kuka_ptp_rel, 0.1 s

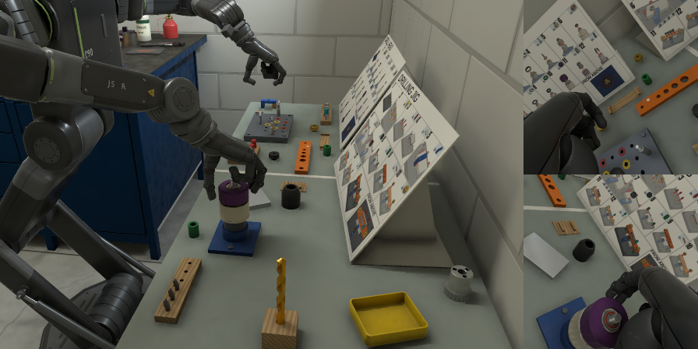R joints 106 67 -126 117 65 -34 31, 434 -252 919, 0 0 -100, 85 52 0, 68, tips 15 5 124, 23 88 126, 6 88 126, -10 41 65, -22 40 58. L joints 79 71 -84 126 51 -68 63, 431 273 972, 0 -1 -100, -100 0 0, 33, tips 15 -14 108, 16 -80 109, 6 -44 74, -10 -41 66, -22 -40 60. Torso joints 327. Base. Camera 589 -980 1334, -12 88 -46, 99 13 -1

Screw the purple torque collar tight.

R: PTP_REL {A1 -1.43, A2 0.07, A3 1.95, A4 -2.22, A5 9.82, A6 -0.34, A7 -14.09}
R: GRIP(68.2)
R: SET_ring({ring_x 0.0, ring_y -0.9, ring_z 0.8})
L: PTP_REL {A1 0.11, A2 0.02, A3 0.06, A4 0.05, A5 0.13, A6 -0.10, A7 -0.04}
L: GRIP(32.8)
